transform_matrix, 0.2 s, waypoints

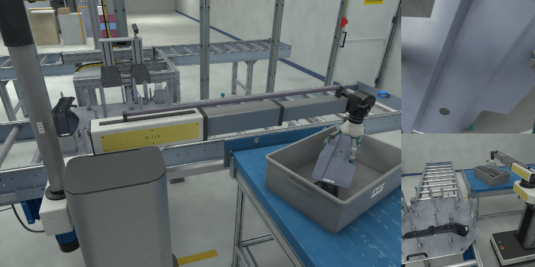R 80 -968 197, 3 7 -100, -79 -61 -7, 142, tips 0 -85 144, 68 40 147, -74 44 142. Camera -822 -36 890, 85 -24 -47, -28 -96 0
matrix: 0.615 -0.788 0.033 0.080 -0.788 -0.613 0.067 -0.968 -0.032 -0.067 -0.997 0.197; gripper: 0.142; thumb: 0.000 -0.085 0.144; index: 0.068 0.040 0.147; middle: -0.074 0.044 0.142

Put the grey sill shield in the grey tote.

matrix: 0.615 -0.788 0.033 0.080 -0.788 -0.613 0.067 -0.968 -0.033 -0.067 -0.997 0.169; gripper: 0.136; thumb: 0.000 -0.071 0.149; index: 0.066 0.031 0.149; middle: -0.073 0.035 0.144
